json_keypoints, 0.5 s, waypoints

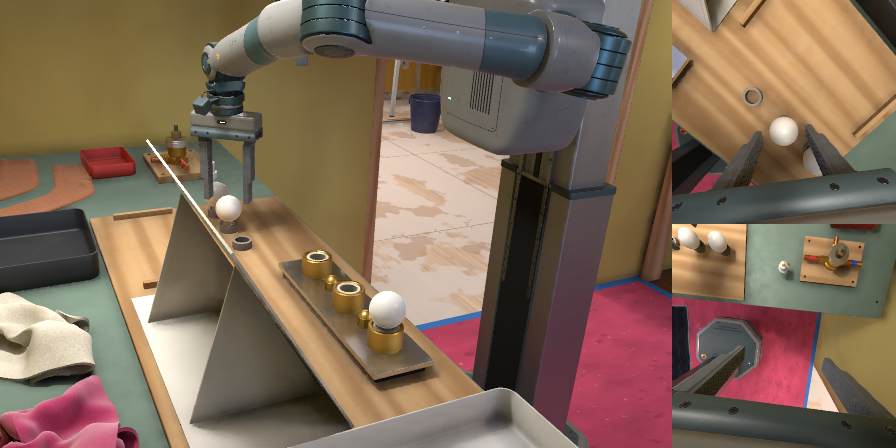R 335 -458 302, 0 0 -100, 0 -100 0, 128. L 580 -133 90, 0 0 -100, 81 -59 0, 70. Base. Camera 894 1105 567, -37 -84 -39, -92 39 4
{"right": {"points": [335.1, -457.8, 422.2, 334.9, -383.7, 302.3, 335.0, -531.7, 302.1]}, "left": {"points": [580.4, -132.7, 209.8, 616.7, -159.2, 89.7, 543.7, -106.0, 89.9]}, "base": [0.0, 0.0, 0.000]}

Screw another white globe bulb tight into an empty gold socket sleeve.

{"right": {"points": [335.2, -457.9, 422.3, 335.0, -383.8, 302.3, 335.0, -531.8, 302.2]}, "left": {"points": [579.9, -132.5, 172.5, 616.5, -159.0, 52.5, 543.5, -105.9, 52.5]}}
